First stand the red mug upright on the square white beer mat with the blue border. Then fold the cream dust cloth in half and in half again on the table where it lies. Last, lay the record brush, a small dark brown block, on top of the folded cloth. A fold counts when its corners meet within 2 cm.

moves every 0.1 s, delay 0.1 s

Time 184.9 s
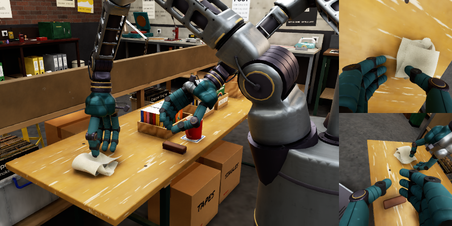C519 R505610526432564465437474574024t500472732i537525735m500525734r463525735e646478561 L430636524496598482481481404059t500545732i537458735m500457735r463458734e480468481

hold
hold
hold
Lt500495500i500505500m500505500r500505500
L500498498499500500500
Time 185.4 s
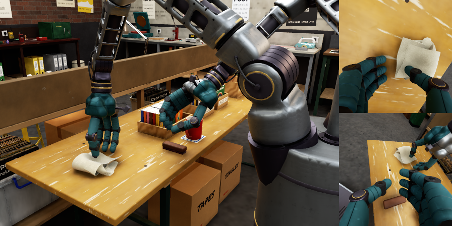C519 R505610526432564465437474574024t500472732i537525735m500525734r463525735e646478561 L430636524496598482481482404059t500545732i537458735m500458735r463458734e480468481

L500499497t500495500i500505500m500505500r500505500
L500499497499500500500t500495500i500505500m500505500r500505500
L501498496t500495500i500505500m500505500r500505500
L501498496499500501500t500495500i500505500m500505500r500505500
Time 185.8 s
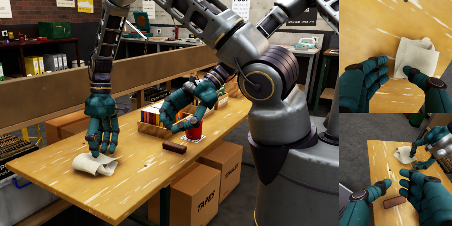C519 R505610526432564465437474574024t500472732i537525735m500525734r463525735e646478561 L430637523496598481480480404046t500539732i537465735m500464735r463465734e480468482

L501498496t500495500i500505500m500505500r500505500
L501499497499500500500t500496500i500505500m500505500r500505500
L500498497499500500500t500496500i500505500m500505500r500505500
L500499497499500500500t500496500i500505500m500505500r500505500
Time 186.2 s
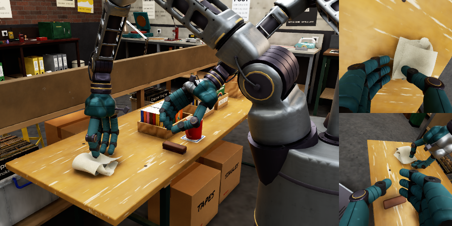C519 R505610526432564465437474574024t500472732i537525735m500525734r463525735e646478561 L430637522496598479481479404035t500533732i537471735m500470735r463471734e480468482

L501498497498500501500t500496500i500505500m500505500r500505500
L501498496498500501500t500496500i500505500m500505500r500505500
L501498497497500501500t500496500i500505500m500505500r500505500
L500498497496500501500t500496500i500505500m500505500r500505500
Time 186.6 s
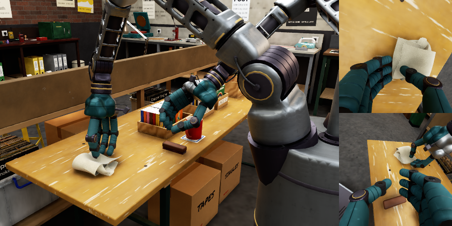C519 R505610526432564465437474574024t500472732i537525735m500525734r463525735e646478561 L429637520495597477481476405024t500529732i537477735m500476735r463477734e481468483

L500498498496500501500t500496500i500505500m500505500r500505500
L500498497496500501500t500496500i500505500m500505500r500505500
L501499497495500501500t500496500i500505500m500505500r500505500
L501499497493500501500t500496500i500505500m500505500r500505500
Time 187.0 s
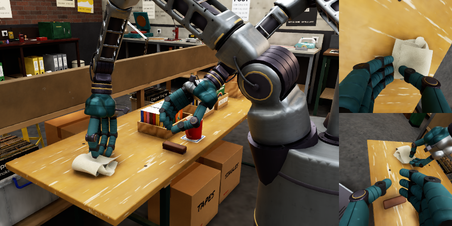C519 R505610526432564465437474574024t500472732i537525735m500525734r463525735e646478561 L429637519494596471481471406014t500524732i537483735m500482735r463482735e481470486

L501499498492500502500t500496500i500505500m500505500r500505500
L501499498491500503500t500496500i500505500m500505500r500505500
L501499499490501503500t500496500i500505500m500505500r500505500
L501499499488501503500t500496500i500506500m500506500r500505500
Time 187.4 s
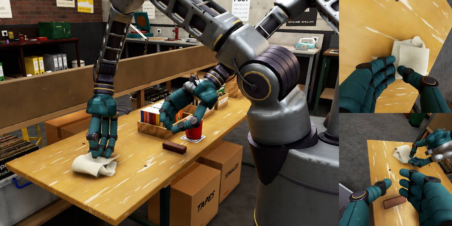C519 R505610526432564465438474574024t500472732i537525735m500525734r463525735e646478561 L429637518492591460482460410004t500520732i537489735m500488735r463488735e482473493

L501499498491500502500t500495500i500506500m500506500r500505500
L501499499495500501500t500495500m500506499r500505500
Lt500494500
L502498499t500496498i500502499r500502499
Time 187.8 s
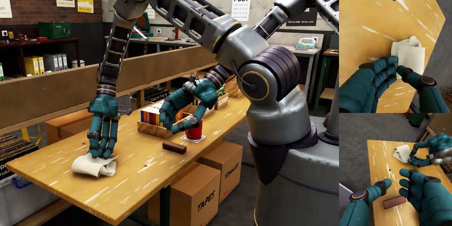C519 R505610526432564465437474574024t500472732i537525735m500525734r463525735e646478561 L428637518491587451482450415000t500518733i537495735m500490736r463493735e483479500

Lt500490496i500504498m500509497r500505498
Lt500486493i500506497m500512495r500507496
Lt500485494i500506498r500507497
hold
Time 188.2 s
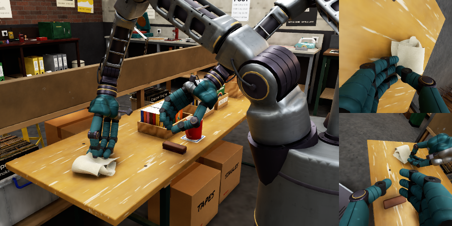C519 R505610526432564465438474574024t500472732i537525735m500525734r463525735e646478561 L429637518490587451482450415000t500514731i537499733m500490737r463498733e483479501

hold
hold
hold
hold
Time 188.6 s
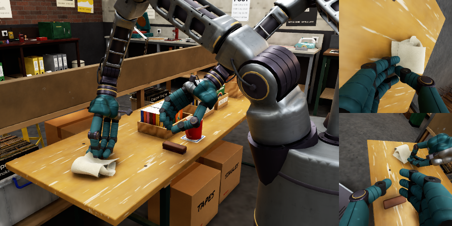C519 R505610526432564465437474574024t500472732i537525735m500525734r463525735e646478561 L429637518490587451482450415000t500511730i537502732m500489737r463501732e483479501

hold
L501486500t500494497i500497500m500511495r500498501
L502475500501500500500t500504499i500486502m500499498r500487502
L502466499506503498500t500515501i500483501m500485500r500476503
L501467494511506496500t500517502i500476502m500489499r500482501
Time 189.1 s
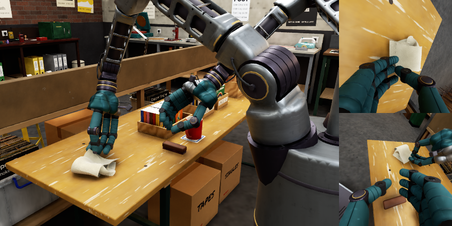C519 R505610526432564465437474573024t500472732i537525735m500525734r463525735e646478561 L429631518490587452482451415000t500513730i537494733m500487736r463494733e484475499

L498469486515507494500t500515502i500481501m500487499r500483501
R501498499 L496474478516508493500
L493481473516508492500r500493501
L492486470516508492500t500502500
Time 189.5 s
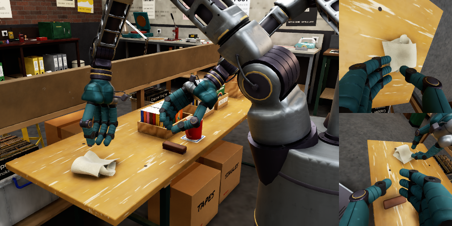C519 R505610526432564465437474573024t500472732i537525735m500525734r463525735e646478561 L428620513492596472468471410027t500529732i537473734m500473735r463474734e486460479

L491488468516508492500
L491488467516508492500
L491488467516507492500e499493462
L490489468517507492500e499496470
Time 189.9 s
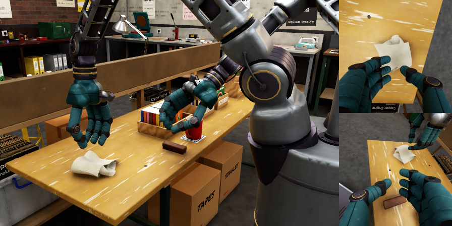C519 R505610526432564465437474573024t500472732i537525735m500525734r463525735e646478561 L425616501501600494455495411030t500530732i537472734m500472735r463472735e487452458

L490489468517508493500e497499476
R501499500 L490490470515507494500e494503480
L494493481510504496500e493505489
L498497492
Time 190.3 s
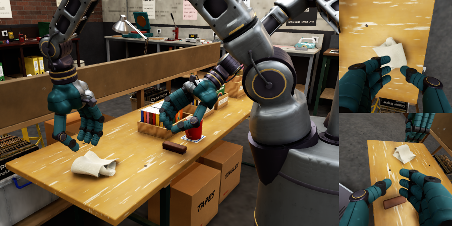C519 R505610526432564465437474574024t500472732i537525735m500525734r463525735e646478561 L421612490510598516446519418030t500530732i537472734m500472735r463472735e488450447

hold
hold
L509501506497500502500t500503500i500497501m500497500r500497500
L517505513495500504500t500508500i500492501m500492500r500492500
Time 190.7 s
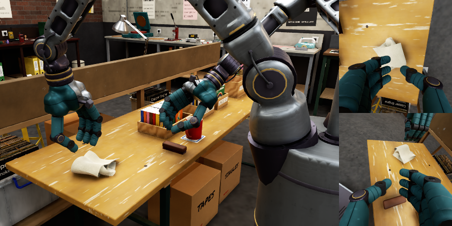C519 R505610526432564465437474574024t500472732i537525735m500525734r463525735e646478561 L421612489511598517446520418030t500531732i537472734m500472735r463472735e487450445

L524507521493499505500t500513500i500486500m500486500r500486500
L527508522491499506500t500515500i500485500m500485500r500485500
R501498499 L528509524490499506500
L528509524491499506500
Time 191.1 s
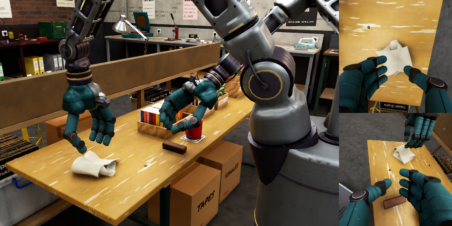C519 R505610526432564465437474574024t500472732i537525735m500525734r463525735e646478561 L430617497504600507446508416058t500544732i537457735m500457735r463457735e491447451

L528509523491499506500
L528510523491499505500
L526515521493500504500
L521520517496500502500
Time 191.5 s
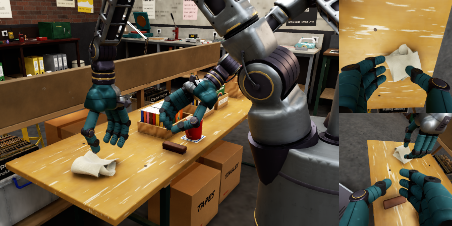C519 R505610526432564465437474574024t500472732i537525735m500525734r463525735e646478561 L441622507496600495448493415065t500548732i537455735m500454735r463454735e495446463

L515524510498500501500
L508524505
L504519502
L502513500
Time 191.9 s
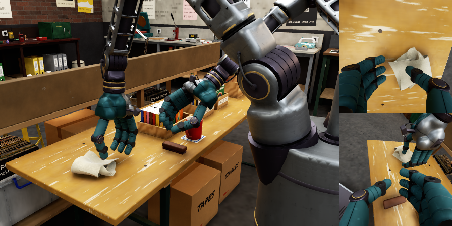C519 R505610526432564465438474574024t500472732i537525735m500525734r463525735e646478561 L446632511495599491448489415065t500548732i537454735m500454735r463454735e493451474

L501508499
L501507498
L501504499
hold
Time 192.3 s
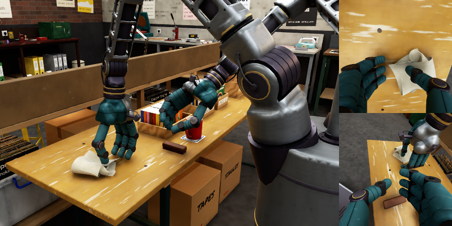C519 R505610526432564465438474574024t500472732i537525735m500525734r463525735e646478561 L446637511495599491448490415065t500548732i537454735m500454735r463454735e491454477

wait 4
L501498500
hold
hold
hold
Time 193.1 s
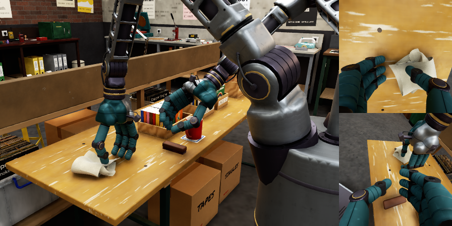C519 R505610526432564465437474574024t500472732i537525735m500525734r463525735e646478561 L446637511495600492448490415065t500548732i537454735m500454735r463454735e491454477

L501500499503500498500
L500501498506500497500
L499500497505500497500
hold
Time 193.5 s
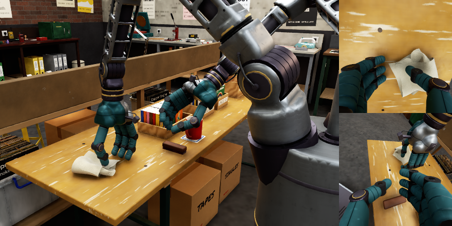C519 R505610526432564465437474574024t500472732i537525735m500525734r463525735e646478561 L446638511497600496448495415066t500548732i537454735m500454735r463454735e489455474

hold
hold
L501499499
hold
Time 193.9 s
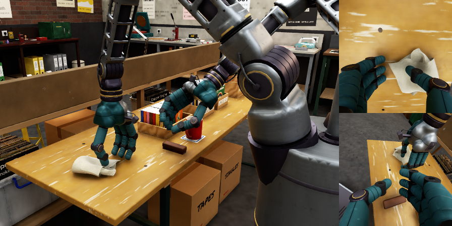C519 R505610526432564465438474574024t500472732i537525735m500525734r463525735e646478561 L446638511498600497448497415066t500548732i537454735m500454735r463454735e488455472

hold
hold
L501487500
L500477500
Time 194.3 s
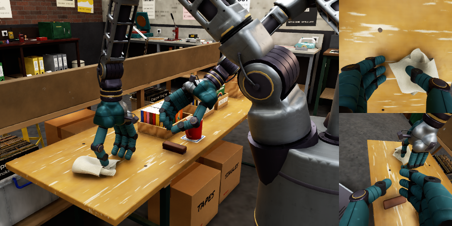C519 R505610526432564465437474573024t500472732i537525735m500525734r463525735e646478561 L446638511498600497448497415066t500548732i537454735m500454735r463454735e488455472

L497472505499495501500
L492476510498490501500
L488481516496487501500
L484486518496485501500
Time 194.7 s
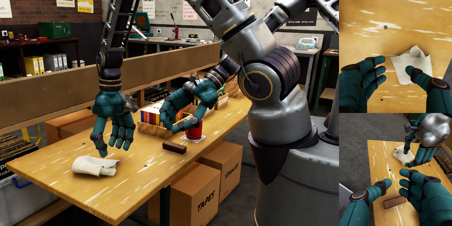C519 R505610526432564465438474574024t500472732i537525735m500525734r463525735e646478561 L443628514497600495456495410066t500548732i537454735m500454735r463454735e492451470

L484488520496485501500
L485489518496486502500
L491492512497491502500
hold
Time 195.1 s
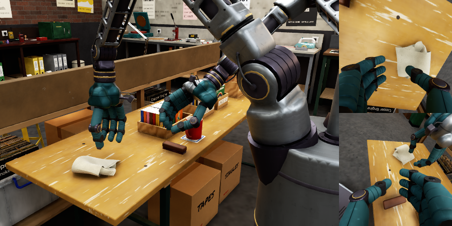C519 R504610526432564465437474574024t500472732i537525735m500525734r463525735e646478561 L437624521498599489476489404066t500548732i537454735m500454735r463454735e492453477

L500498499
hold
L501498498t500497500i500503500m500503500r500503500
L500499491500499500500t500491500i500509500m500509500r500509500
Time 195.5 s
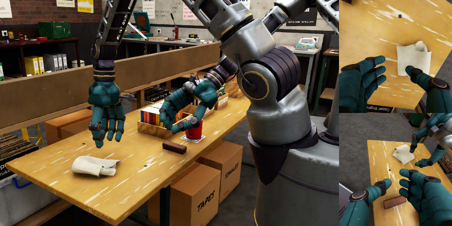C519 R505610526432564465438474574024t500472732i537525735m500525734r463525735e646478561 L436623522497599488477488403066t500548732i537455735m500454735r463454735e492454479

L499500482500498500500t500488500i500512500m500513500r500513500
L498501477t500488500i500513500m500513500r500513500
L498500476501498500500t500488500i500513500m500513500r500513500
L498500476500497500500t500498500i500501500m500502500r500501500
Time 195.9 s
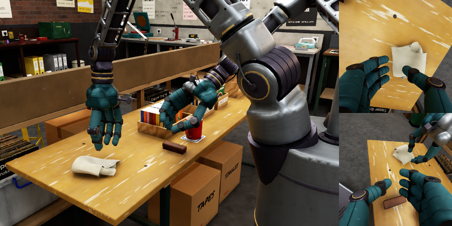C519 R505610526432564465437474574024t500472732i537525735m500525734r463525735e646478561 L435624515497599488479488403039t500536732i537468735m500468735r463468735e492453476

L498500477t500494498i500503499m500504499r500503499
L498501477499498500500t500496500i500504500m500503500r500504500
L498502476500497500500t500497499i500503499m500503499r500503499
L498505478500498500500t500494498i500504499m500504499r500504499
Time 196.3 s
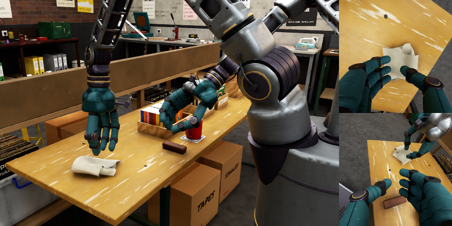C519 R505610526432564465437474574024t500472732i537525735m500525734r463525735e646478561 L434626505498599488482488402028t500530731i537473735m500474735r463473735e491452472

L499510481t500498501i500501500m500501500r500501500
L500515488t500498500i500502500m500502500r500502500
L500517494t500502502i500500501m500500501r500500501
L501514498t500499500i500501500m500501500r500501500
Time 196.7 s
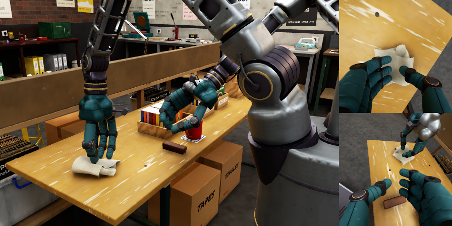C519 R505610526432564465438474574024t500472732i537525735m500525734r463525735e646478561 L433631499498599488483488402023t500527731i537475734m500476734r463476734e489453471

L501510499t500495498i500502499m500502499r500502499
L501507499t500495498i500503499m500503499r500503499
L501506499i500502500r500502500
L501504497500496501500t500499500m500501500
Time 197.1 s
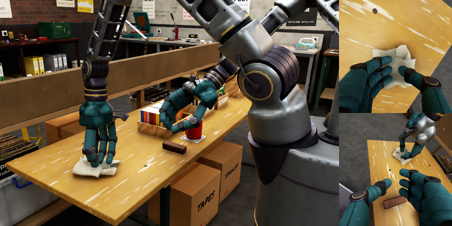C519 R505610526432564465437474574024t500472732i537525735m500525734r463525735e646478561 L433636498498599488483488402017t500523730i537477734m500478734r463477734e487457473

L500501496500491500500t500501501
L500499493500486500500r500499500
L499499491500483500500t500502501i500499500
L500499490500481500500m500499500
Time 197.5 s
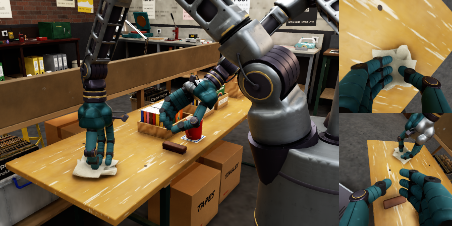C519 R505610526432564465437474574024t500472732i537525735m500525734r463525735e646478561 L433637496500599488498488401017t500524730i537478734m500478734r463478734e486458474

L500499490500480500500t500502501m500499501r500499501
L499499491500480500500
L499499491500481500500t500502501
L499499491500481500500
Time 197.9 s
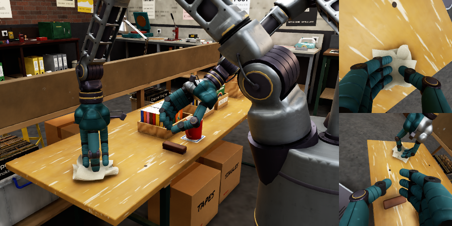C519 R505610526432564465437474574024t500472732i537525735m500525734r463525735e646478561 L432637493503599488527488404019t500525731i537477734m500477734r463477734e486458474

L499499492500482500500
L499499494500488499500
hold
hold
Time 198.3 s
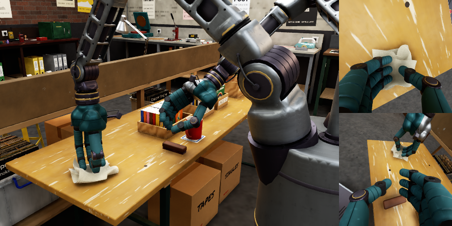C519 R505610526432564465437474574024t500472732i537525735m500525734r463525735e646478561 L432637491506599489546488412019t500525731i537477734m500477734r463477734e485458474

L502499499
L502499498500499500500
L501499496500492500500
L500499494500485500500
L499499492501481500500
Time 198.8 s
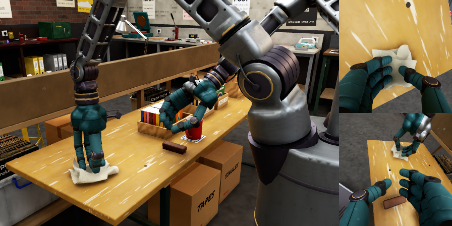C519 R505610526432564465437474574024t500472732i537525735m500525734r463525735e646478561 L432637490506599489549488414019t500525731i537477734m500477734r463477734e485459474

L498499492501480500500
L498499492500480500500
L498499493500480499500
L498499493500480499500
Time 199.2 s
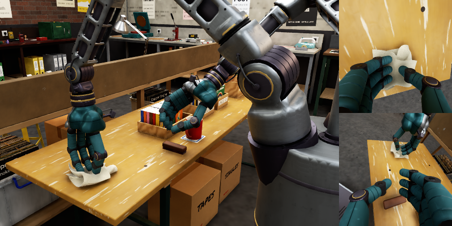C519 R505610526432564465437474574024t500472732i537525735m500525734r463525735e646478561 L431637488508599491572488431019t500525731i537477734m500477734r463477734e484459473

L498499492500481500500
L498499493501481500500
L498499494501480500500
L497499493500480500500
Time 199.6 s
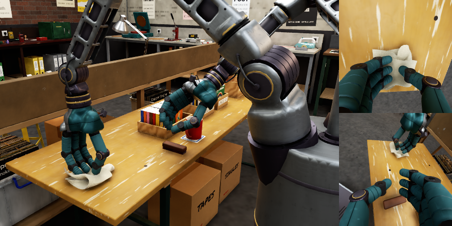C519 R505610526432564465437474574024t500472732i537525735m500525734r463525735e646478561 L429637485511599494588488454020t500525731i537477734m500477734r463477734e484460473

L497499494500481500500
L496499494501481500500
L496499494501480500500
L496499494500480500500
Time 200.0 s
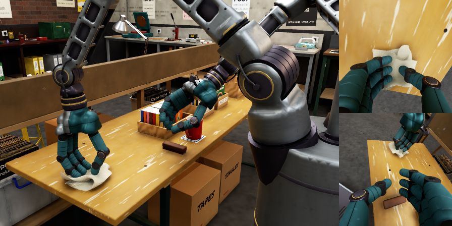C519 R505610526432564465437474574024t500472732i537525735m500525734r463525735e646478561 L428637483512599497597488481020t500525731i537477734m500477734r463477734e483460473

L496499494500481500500
L496499495501481500500
L495499494501480500500
L495499494500480500500
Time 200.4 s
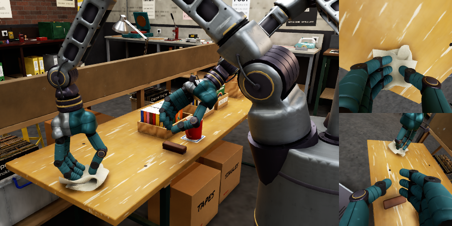C519 R505610526432564465437474574024t500472732i537525735m500525734r463525735e646478561 L425637481512599501599488509020t500525731i537477734m500477734r463477734e482461472

L495499494500481501500
L494499494501481501500
L494499493501482501500
L497499495501488500500
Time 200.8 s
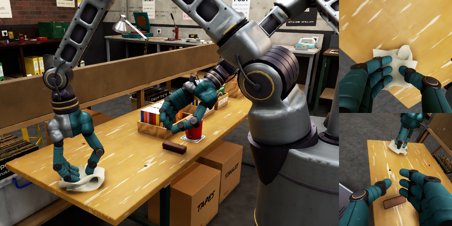C519 R505610526432564465437474574024t500472732i537525735m500525734r463525735e646478561 L423637479511599504592488537020t500526731i537477734m500477734r463478734e481462472

hold
L501499499i500499501
hold
L500499499500499501500
L498499497500492500500
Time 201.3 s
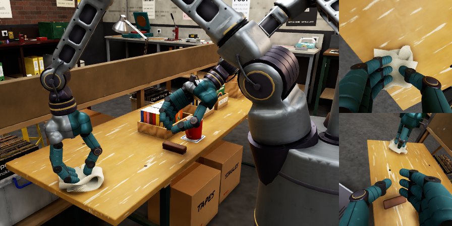C519 R505610526432564465437474574024t500472732i537525735m500525734r463525735e646478561 L422637479511599506588488546020t500526731i537476735m500477734r463478734e481462472

L495499495500485500500
L493499493500481500500
L493499493501480501500
L493499493501480501500
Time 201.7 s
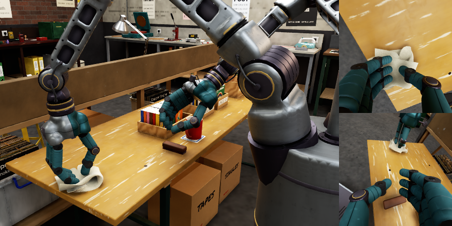C519 R505610526432564465437474574024t500472732i537525735m500525734r463525735e646478561 L420637477510599507578488561020t500526731i537477735m500477735r463478734e480463472

L493499493500481501500
L494499494500485500500
L496499496500489501500
L498499497501494501500
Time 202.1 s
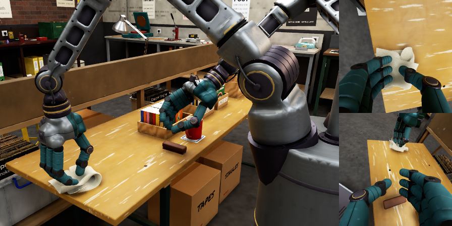C519 R505610526432564465438474574024t500472732i537525735m500525734r463525735e646478561 L417637475508599509559488580020t500526731i537477735m500477734r463478734e480464472

hold
hold
hold
L499499497500498501500
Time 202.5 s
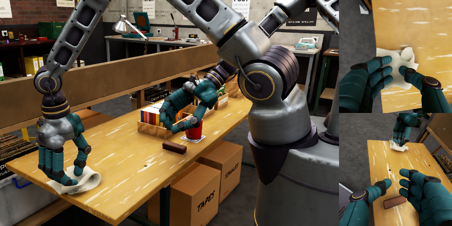C519 R505610526432564465437474574024t500472732i537525735m500525734r463525735e646478561 L416637474507599510555488583020t500526731i537477735m500477735r463478734e480463472

L497499495500495500500
L495499493500493500500
L494499493500493501500
L495498493500493501500
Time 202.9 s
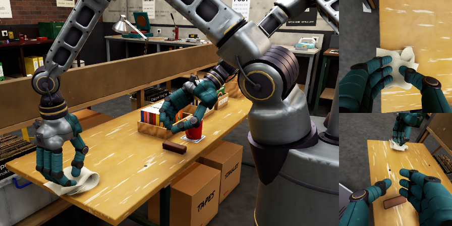C519 R505610526432564465437474574024t500472732i537525735m500525734r463525735e646478561 L414637473507599510549488587020t500526731i537477735m500477734r463479734e479464472

L496497494501494501500
L498489496
L499480497
L497470494502501499500
